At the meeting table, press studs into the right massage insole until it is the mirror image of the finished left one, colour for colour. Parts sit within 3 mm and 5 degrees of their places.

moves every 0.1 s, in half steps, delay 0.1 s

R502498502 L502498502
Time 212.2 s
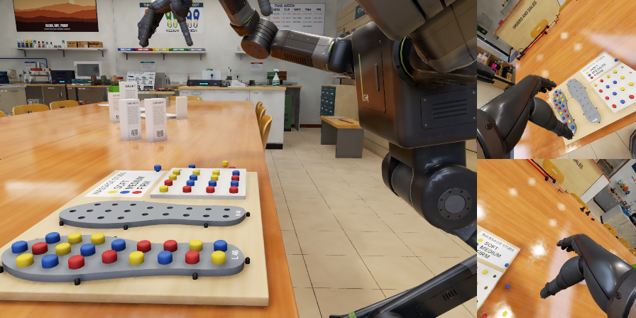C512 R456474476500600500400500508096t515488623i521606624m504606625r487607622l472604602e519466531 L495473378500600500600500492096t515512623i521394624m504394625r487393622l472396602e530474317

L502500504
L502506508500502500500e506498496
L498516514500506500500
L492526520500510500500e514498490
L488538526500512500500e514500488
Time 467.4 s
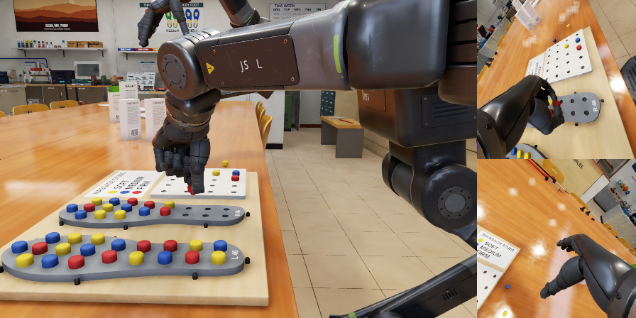C512 R456474476500600500400500508096t515488623i521606624m504606625r487607622l472604602e519466531 L481541381500600500534500406005t518467606i518440608m507456565r490458558l478459553e545489307

L496516492500512500500
L500514500500510500500
L502508502498508502500
L502502504
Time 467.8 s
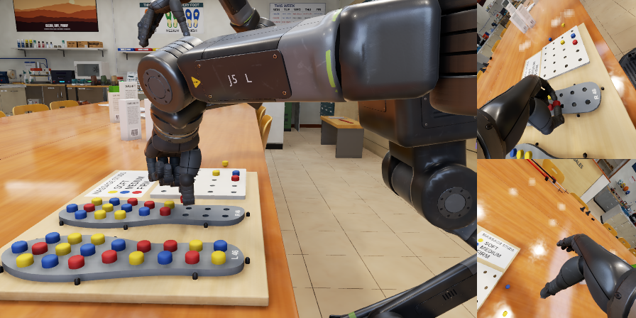C512 R456474476500600500400500508096t515488623i521606624m504606625r487607622l472604602e519466531 L479545379500600500526500404005t518467606i518440608m507456565r490458558l478459553e544490308

L502500504500502500500
hold
L502498502
hold
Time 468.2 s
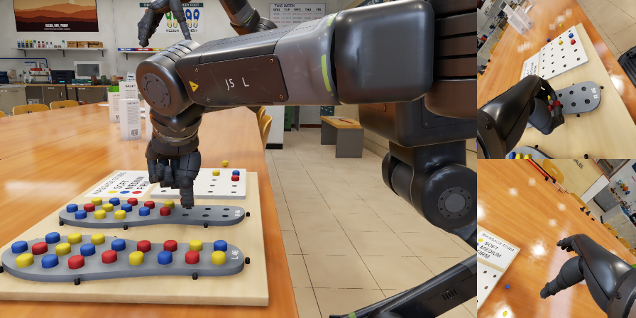C512 R456474476500600500400500508096t515488623i521606624m504606625r487607622l472604602e519466531 L479545379500600500524500403005t518467606i518440608m507456565r490458558l478459553e543490308

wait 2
L502502500
L502506500
L502508500
L502508502
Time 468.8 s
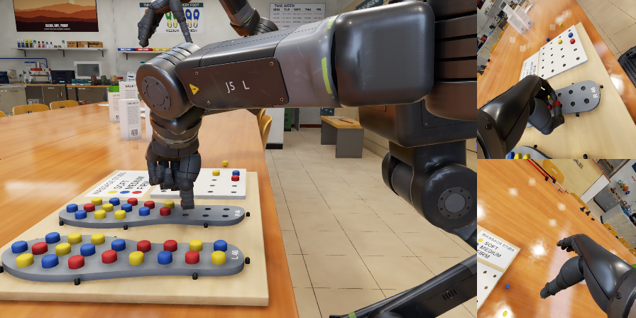C512 R456474476500600500400500508096t515488623i521606624m504606625r487607622l472604602e519466531 L479546379500600500524500403005t518467606i518440608m507456565r490458558l478459553e544491308

L502506502
hold
L502500502
hold
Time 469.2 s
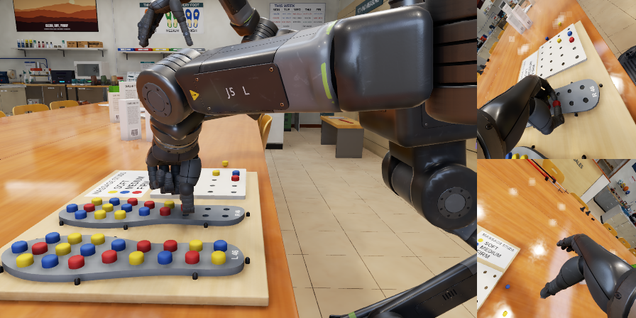C512 R456474476500600500400500508096t515488623i521606624m504606625r487607622l472604602e519466531 L479548379500600500524500403005t518467606i518440608m507456565r490458558l478459553e543491308

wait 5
L500498500
hold
L500498500
hold
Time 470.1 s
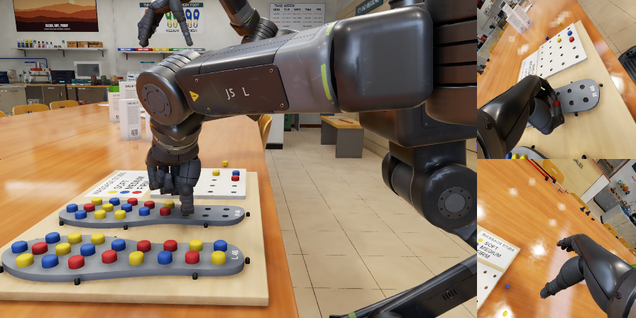C512 R456474476500600500400500508096t515488623i521606624m504606625r487607622l472604602e519466531 L479548379500600500524500403005t518467606i518440608m507456565r490458558l478459553e543491309

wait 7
L502498500
L502500500
L500502500
L500502502
L502504504
L504504504
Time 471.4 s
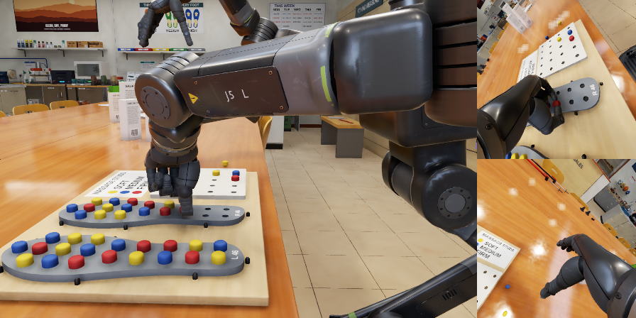C512 R456474476500600500400500508096t515488623i521606624m504606625r487607622l472604602e519466531 L479549379500600500524500403005t518467606i518440608m507456565r490458558l478459553e543491309

L504506504
L502506502
L502508502
L502508500
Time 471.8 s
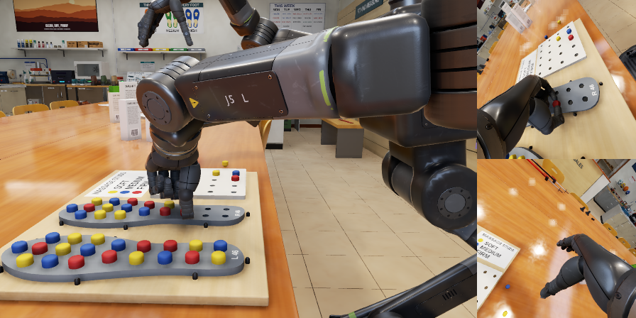C512 R456474476500600500400500508096t515488623i521606624m504606625r487607622l472604602e519466531 L479550379500600500524500403005t518467606i518440608m507456565r490458558l478459553e543492309

Li501505497r500499499l500500499
Lt500497499i501506497m500500499
Lt500496499i501507497r500499498l500500499
Lm500499498l500500499
Lt500495498i501508497
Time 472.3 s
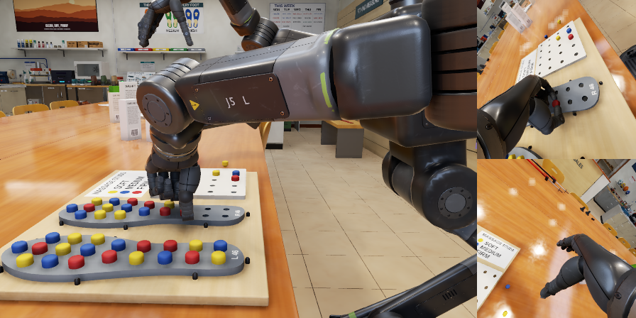C512 R456474476500600500400500508096t515488623i521606624m504606625r487607622l472604602e519466531 L479550379500600500524500403005t518467606i518440607m507456564r490458557l478459552e543492309

Lt500494498
hold
L502504502t500496498i501507497
L502502502t500497499i501506498
L502498502t500498499i501505498
L502496502t500498500
L502494502t500499500i501504499m500501501r500500501
L502490500m500501502l501500501
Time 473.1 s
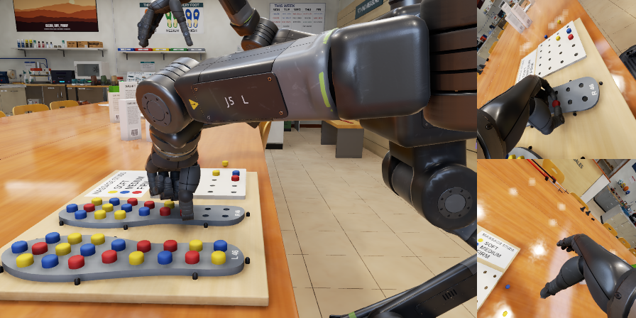C512 R456474476500600500400500508096t515488623i521606624m504606625r487607622l472604602e519466531 L479550379500600500524500403005t518468606i518440607m507455563r490457556l478459551e543492309

L502490500i500503499m500501503r500500502l501501502
L502490500t499499499m500500503r500501502l501501502
Lr500501502l501501502
Lm500500502
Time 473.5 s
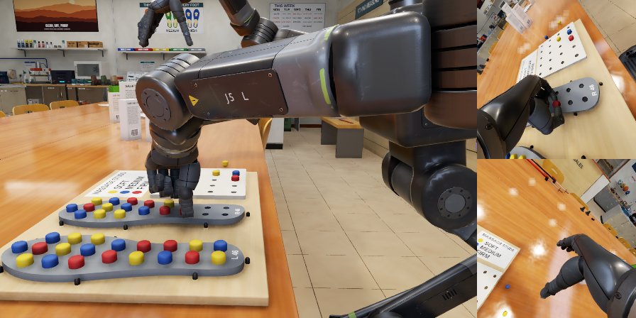C512 R456474476500600500400500508096t515488623i521606624m504606625r487607622l472604602e519466531 L479549379500600500524500403005t518468607i518440608m507456566r490458559l479460553e543492309

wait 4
L502500502
L502502502
L502504502
L502504502
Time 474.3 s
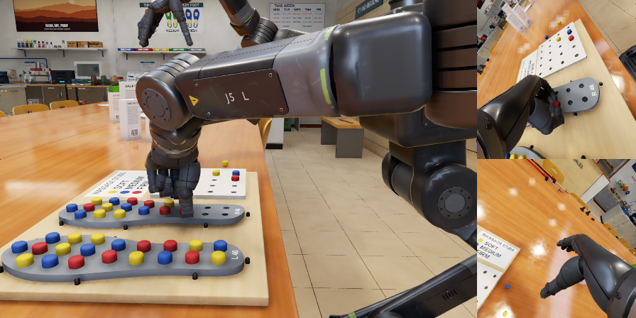C512 R456474476500600500400500508096t515488623i521606624m504606625r487607622l472604602e519466531 L479549379500600500524500403005t517468607i518440608m507456568r490459560l479460554e543492309

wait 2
Li500502499r500500501
Lt500499500i500501500r500500501
Lt500501500i500499500r500500499
Lt500502500r500500499
Lt500503501i500498500
Lt500503501i500497500
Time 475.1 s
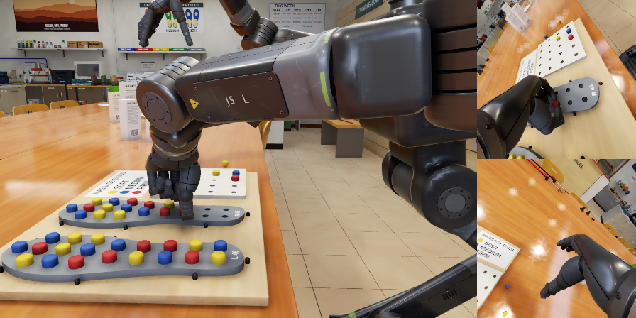C512 R456474476500600500400500508096t515488623i521606624m504606625r487607622l472604602e519466531 L479550379500600500524500403007t517469606i518439608m507456568r490459559l479460554e543492309

Lt500503500i500497500
Lt500501499i499497500m500500503r500500502l500500502
Lm500501504
Lm500501505
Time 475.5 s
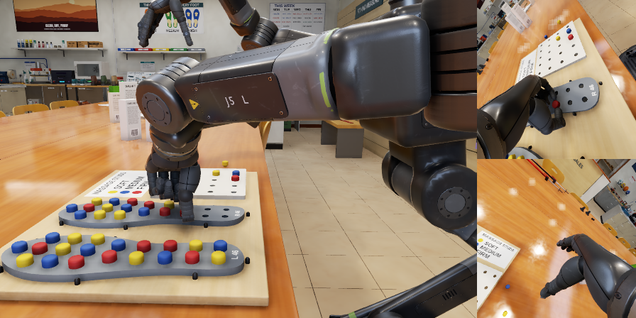C512 R456474476500600500400500508096t515488623i521606624m504606625r487607622l472604602e519466531 L479550379500600500524500403011t517472607i518436608m507456569r490459561l479460555e543492309

Li500499500r500500502l500500502
hold
L502496500m499500501r500500502l500500502
Lr500500502l500500502
L502494500
L502490502
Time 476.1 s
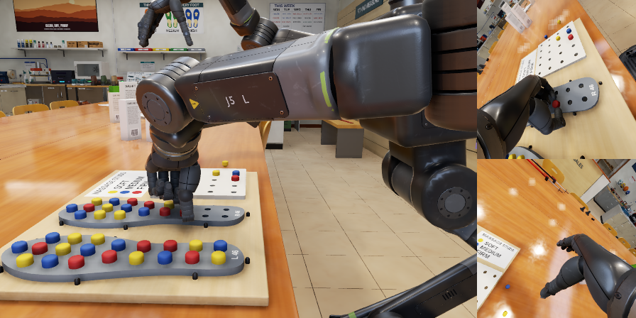C512 R456474476500600500400500508096t515488623i521606624m504606625r487607622l472604602e519466531 L479550379500600500524500403011t517472606i517434608m506457574r490459564l479460558e543492309

L502484502r500501501l500501501
L502478502r500501501
L502474504r500501501
L502468512
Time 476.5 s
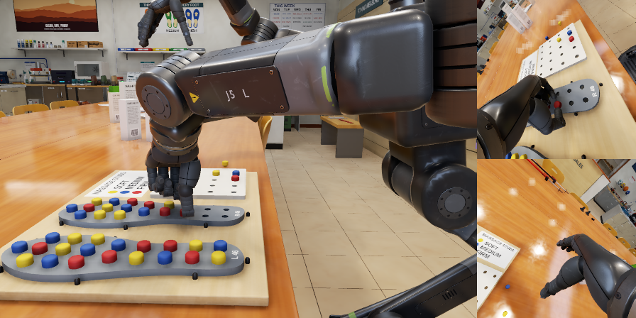C512 R456474476500600500400500508096t515488623i521606624m504606625r487607622l472604602e519466531 L479548379500600500524500403011t517472606i518434608m506457574r490459565l478461560e544491308

L502464524e486486506
L498470546500494500500
L493482568500488500500
L491492588500482500500
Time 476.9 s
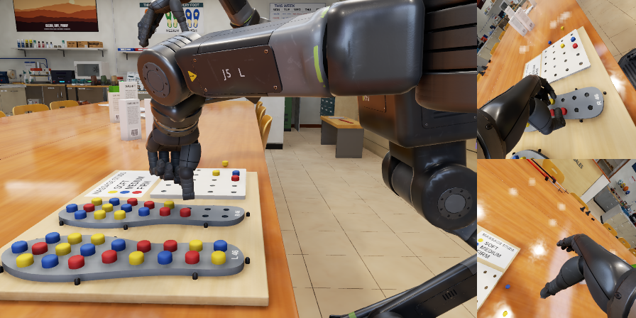C512 R456474476500600500400500508096t515488623i521606624m504606625r487607622l472604602e519466531 L479542383500600500525500403011t517472606i518434608m506457574r490460566l478461560e541489309

L489498598500478500500
L491500606500476502500
L491500610500474502500e432496553
L495500614500474502500
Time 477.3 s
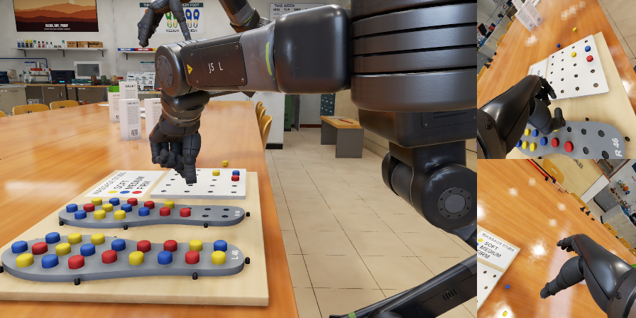C512 R456474476500600500400500508096t515488623i521606624m504606625r487607622l472604602e519466531 L477542401500600500538500408011t517472606i518434608m506457574r490460566l478461560e531490316

L497498614500474500500
L497496614500474500500
L495494612500474500500
L491496612500474502500e435500593
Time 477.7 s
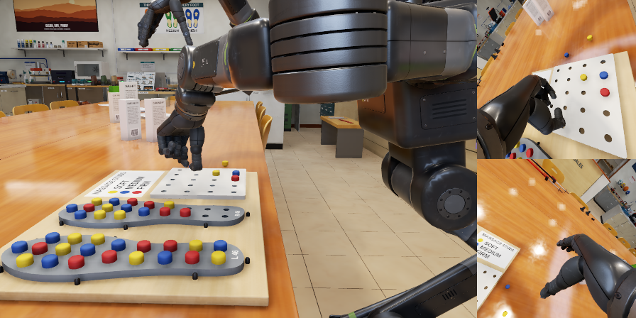C512 R456474476500600500400500508096t515488623i521606624m504606625r487607622l472604602e519466531 L475542422500600499553499415011t517472606i518434608m506457574r490460566l478461560e517490329

L489498612502474502500
L489500610502474502500
L491500606500474500500
L491500598500474500500e465502606
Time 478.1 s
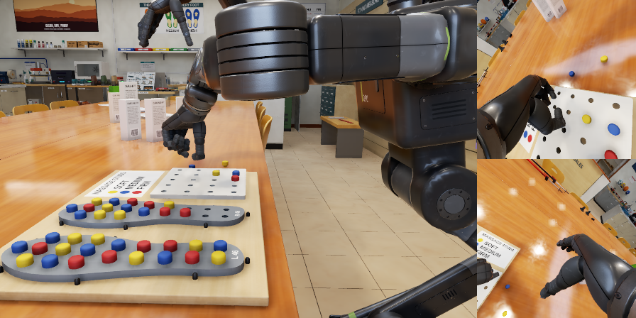C512 R456474476500600500400500508096t515488623i521606624m504606625r487607622l472604602e519466531 L473542444500600500567500426011t517472606i518434608m506457574r490460566l478461560e506491348

L493502590500474502500
L495506576500478502500
L499514562500484502500
L500522536502490500500
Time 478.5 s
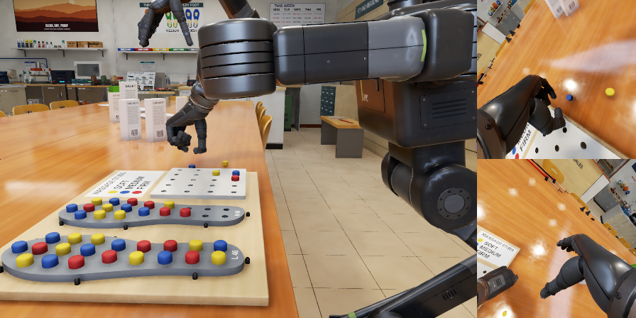C512 R456474477500600500400500508096t515488623i521606624m504606625r487607622l472604602e519466531 L471543462500600499578499438011t517472606i518434608m506457574r490460566l478461560e500491368

L500528514
L500526502
L500518500500500502500
L502512500
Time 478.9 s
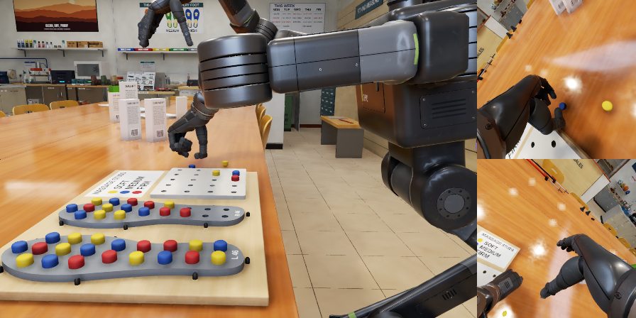C512 R456474477500600500400500508096t515488623i521606624m504606625r487607622l472604602e519466531 L471548467501600500581500441011t517472606i518434608m506457574r490460566l478461560e500495373

L500508500
L502504498
hold
hold
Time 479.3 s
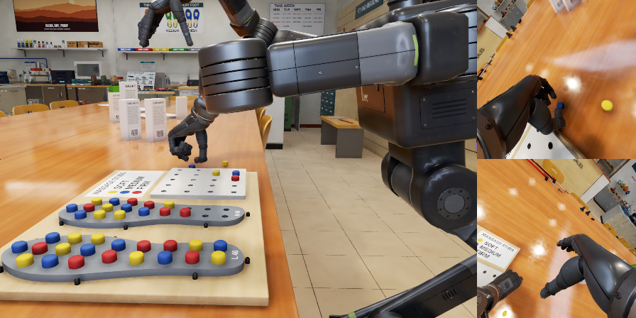C512 R456474477500600500400500508096t515488623i521606624m504606625r487607622l472604602e519466531 L471550467500600500581500442011t517472606i518434608m506457574r490460566l478461560e500496374

L502498498
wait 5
L502498496
hold
hold
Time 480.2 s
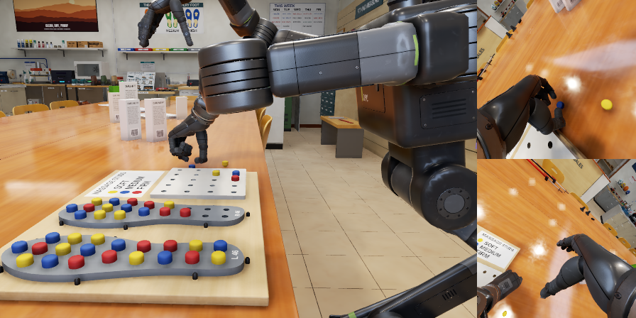C512 R456474477500600500400500508096t515488623i521606624m504606625r487607622l472604602e519466531 L471550467500600500581500442011t517472606i518434608m506457574r490460566l478461560e500496373

hold
L500502498
L500508498
L502512498
L502512500e500502502
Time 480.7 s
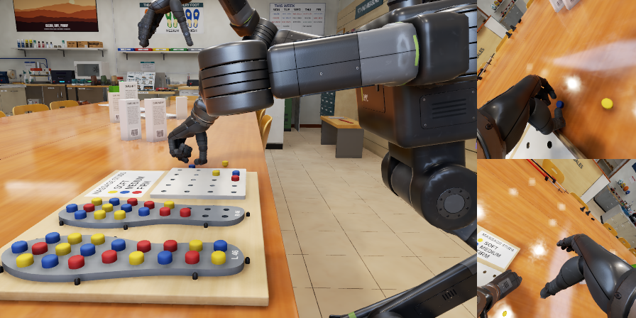C512 R456474477500600500400500508096t515488623i521606624m504606625r487607622l472604602e519466531 L471551466500600500581500441011t517472606i518434608m506457574r490460566l478461560e500497373

L502510500
L502508500
hold
hold
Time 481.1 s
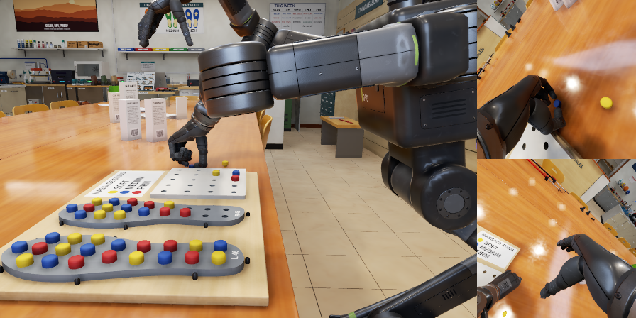C512 R456474477500600500400500508096t515488623i521606624m504606625r487607622l472604602e519466531 L471554467500600500581500442011t517472606i518434608m506457574r490460566l478461560e500497373

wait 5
Lt500495500i500505500
hold
Li501505500
Lt500498500i501506500
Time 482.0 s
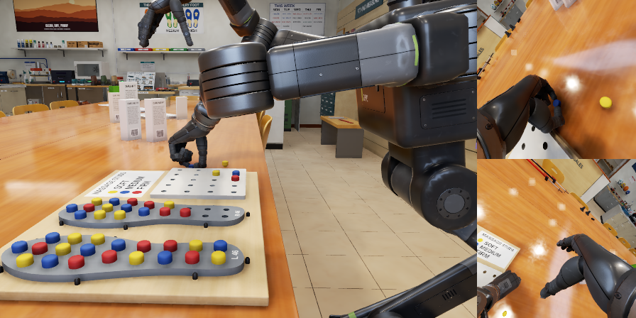C512 R456474477500600500400500508096t515488623i521606624m504606625r487607622l472604602e519466531 L471554467500600500581500441006t517468606i518438608m506457573r490460566l478461560e500498373

Lt500502500i500502499
Lt500500498i500503497m500499499r500500498l501500498
Lt501496497i501504496m501500497r500500497
Li501503498r500500497l501499497
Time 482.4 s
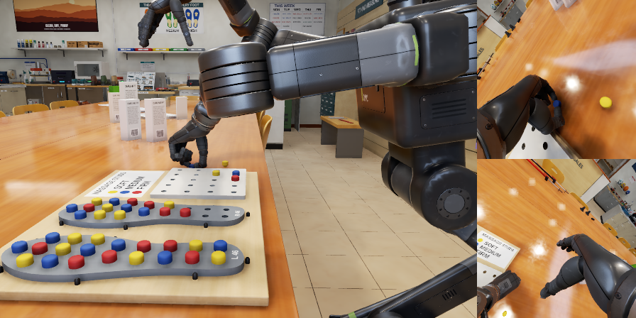C512 R456474477500600500400500508096t515488623i521606624m504606625r487607622l472604602e519466531 L471554467500600500581500441006t517469606i518440607m506457573r490460565l479461559e500498373

Lt501495499i501505499m500500497r500500497
Lt500496499m500500497r500500497l501500497
Lm500500497r500500497l500500498
Lt500495498i501506497m500500497r500500497l500500498
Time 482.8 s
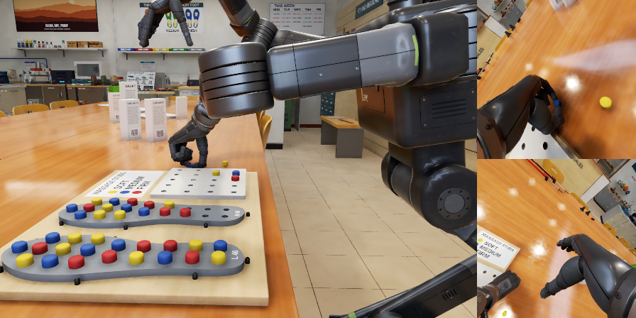C512 R456474477500600500400500508096t515488623i521606624m504606625r487607622l472604602e519466531 L471554467500600500581500442004t518467606i518440608m506457569r490460561l479461555e500498373

Lm500500497r500499497l500500498
hold
Lm500500497r500499498l500499498
hold
hold
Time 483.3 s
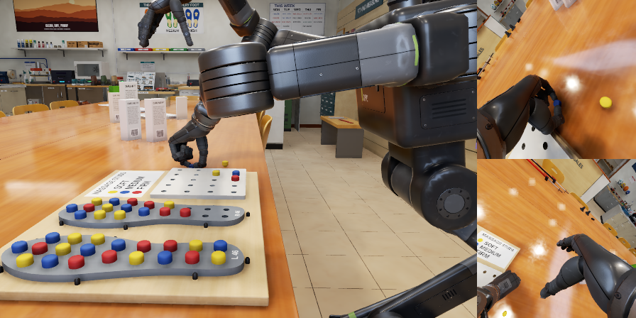C512 R456474477500600500400500508096t515488623i521606624m504606625r487607622l472604602e519466531 L471554467500600500581500442004t518467606i518440608m507457565r490459558l479460553e500498373

Lm500499499r500499499l500499499
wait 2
L500496498t500494497i501508496m500499500r499499499
L500492498t500493497i501509496
L500484500
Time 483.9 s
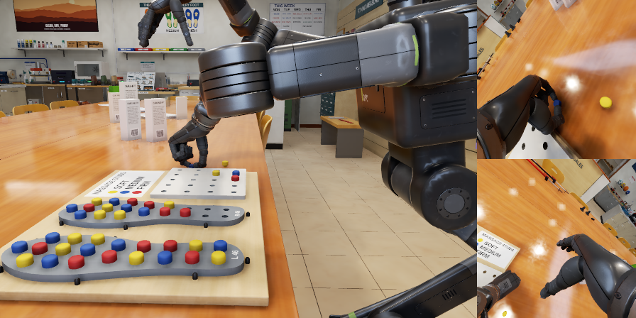C512 R456474477500600500400500508096t515488623i521606624m504606625r487607622l472604602e519466531 L471554467500600500581500441004t518467606i518440608m507456563r490458556l478459551e500498373

L502478500
L502472500
L500466498
L500456494
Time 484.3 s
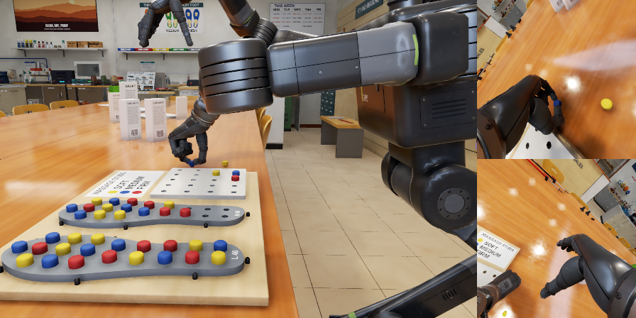C512 R456474477500600500400500508096t515488623i521606624m504606625r487607622l472604602e519466531 L471551467500600500581500441004t518467606i518440609m506455563r490457556l478459551e500496373

L504452484
L508462456500502500500
L511476430e511482430
L511490404500504500500
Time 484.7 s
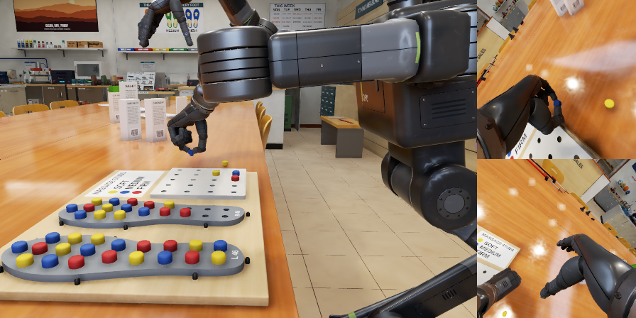C512 R456474477500600500400500508096t515488623i521606624m504606625r487607622l472604602e519466531 L471543464500600500581500441004t518467606i518440609m506455563r490457556l478459551e500492370

L511494394500504500500
L511500390500506498500
L513500390e543496396
L515502392500506500500
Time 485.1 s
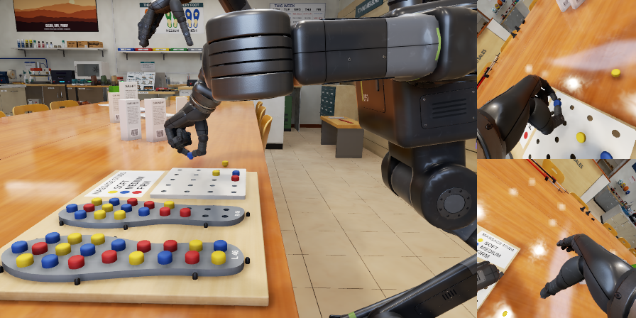C512 R456474476500600500400500508096t515488623i521606624m504606625r487607622l472604602e519466531 L473542444499600500579500439004t518467606i518440609m506455563r490457556l478459551e505491351

L515500392
L513500392498506500500
L511500392e569490413
L511498394500506498500
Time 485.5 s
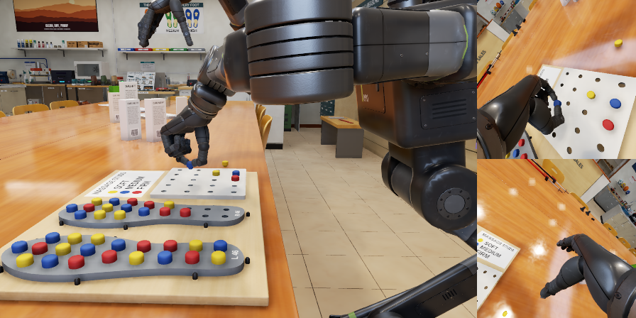C512 R456474476500600500400500508096t515488623i521606624m504606625r487607622l472604602e519466531 L475542423499600500577501437004t518467606i518440609m506455563r490457556l478459551e516490331

L511496396
L511494400500504500500
L513496406498504500500
L513498418498506500500
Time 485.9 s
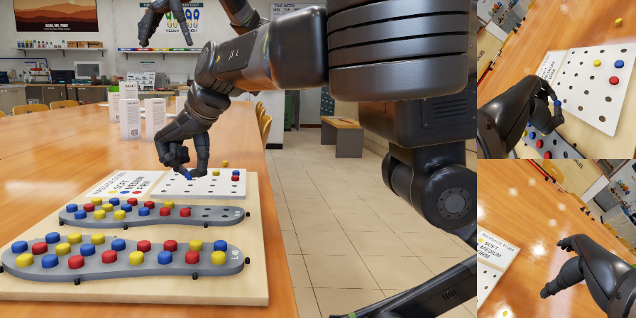C512 R456474476500600500400500508096t515488623i521606624m504606625r487607622l472604602e519466531 L477542403500600500575500434004t518467606i518440609m506455563r490457556l478459551e531489316

L511502432500506498500
L506506448
L504508462500504500500
L504510478498504500500
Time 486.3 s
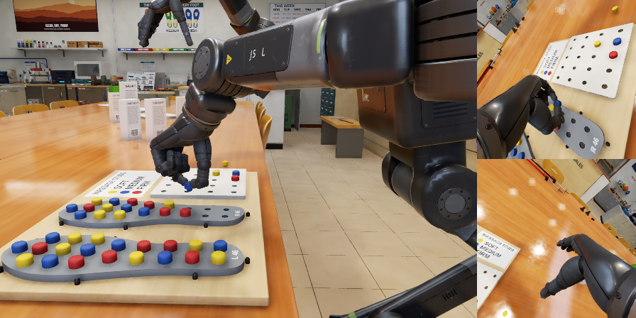C512 R456474476500600500400500508096t515488623i521606624m504606625r487607622l472604602e519466531 L479543389500600500573500432004t518467606i518440609m506455563r490457556l478459551e542488309

L504512490498504500500
L502512496
L500508500
hold
